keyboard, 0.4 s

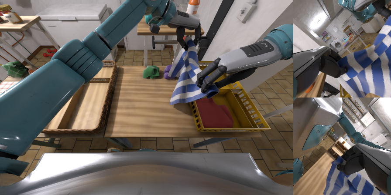R 179 226 178, -21 98 0, -98 -21 0, 3, tips 16 41 122, 22 58 125, 5 60 125. L 175 227 395, 37 93 0, -93 37 0, 4, tips 16 -39 123, 21 -58 125, 4 -58 125. Base. Head 0 57. Camera 581, 0 84 54, 100 0 0

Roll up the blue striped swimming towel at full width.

R> a20 f28 x3 L> a20 f28 j2 x4 index 0 1 0
